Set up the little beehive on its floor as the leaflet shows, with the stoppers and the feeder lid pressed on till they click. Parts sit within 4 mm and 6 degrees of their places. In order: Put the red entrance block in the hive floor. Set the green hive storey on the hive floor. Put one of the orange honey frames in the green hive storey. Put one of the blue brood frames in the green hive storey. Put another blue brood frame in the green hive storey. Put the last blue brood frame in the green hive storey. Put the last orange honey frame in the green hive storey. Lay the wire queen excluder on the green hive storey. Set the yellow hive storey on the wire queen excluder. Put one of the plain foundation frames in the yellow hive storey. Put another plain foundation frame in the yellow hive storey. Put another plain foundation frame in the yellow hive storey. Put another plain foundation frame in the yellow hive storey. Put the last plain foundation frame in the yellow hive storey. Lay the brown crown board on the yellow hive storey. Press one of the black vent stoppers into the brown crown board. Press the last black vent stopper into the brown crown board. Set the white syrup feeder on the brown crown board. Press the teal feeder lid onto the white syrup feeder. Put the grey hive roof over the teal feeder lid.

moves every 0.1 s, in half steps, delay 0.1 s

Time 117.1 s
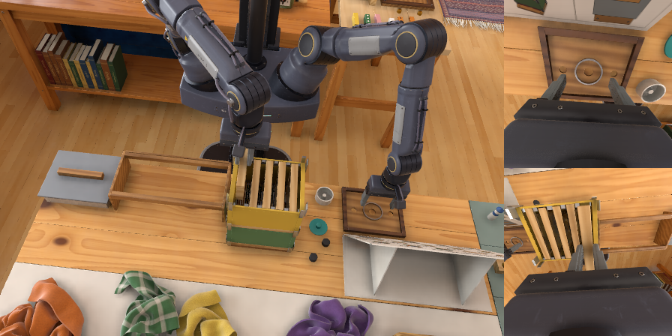C556 R507705392500600500400500508018e460628448 L615771404500600500400500510082e605645438

R498568496
R496536495
R497514498
R498502496
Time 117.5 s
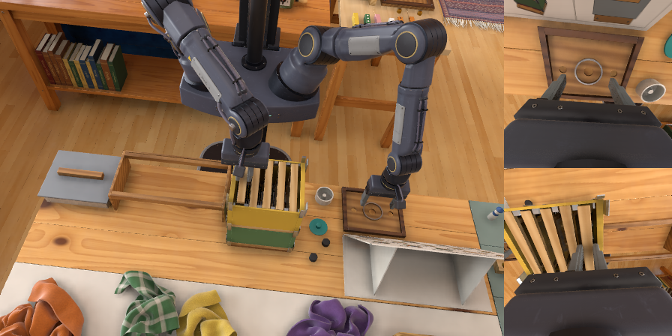C556 R508720391500600500400500508018e461632444 L615771404500600500400500510082e605645438

hold
L498506499
R497506493497500501500 L497524498
R495510492493500500500e491492511 L496542495
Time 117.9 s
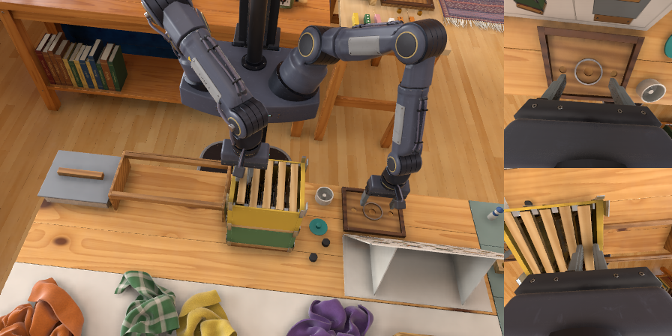C556 R508720391500600500400500508018e461632444 L615772404500600500400500510082e605645438

R495512492e491492511 L496550495
R496510495 L497546498
R497508501498502499500 L498526499
R500506504
